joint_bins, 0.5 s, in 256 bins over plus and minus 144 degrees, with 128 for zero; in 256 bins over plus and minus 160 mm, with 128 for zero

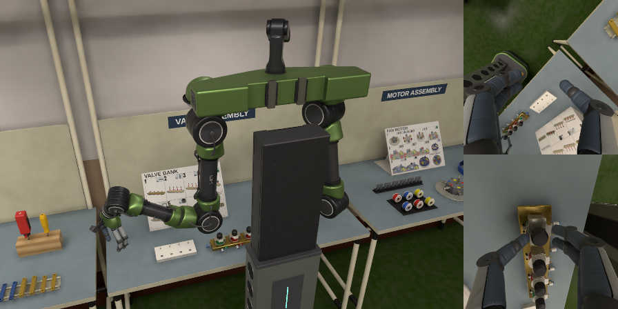R joints -27 -19 101 -13 -54 -153, 325 -108 897, -19 -2 -98, -98 -8 19, 35, tips 0 -27 145, 12 26 147, -12 25 146. L joints 93 -4 127 33 -97 134, 122 581 1137, 0 0 -100, 82 57 0, 60, tips 0 39 145, 12 -38 146, -12 -38 147. Torso joints 843. Base. Camera -1059 483 2111, 84 -26 -48, -30 -95 0

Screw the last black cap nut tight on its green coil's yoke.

128 128 128 130 129 123 71 128 128 128 128 128 128 128 128 128 128 128 128 128 128 128 122 128 128 128 128 128 128 128 128 128 128 128 128 128
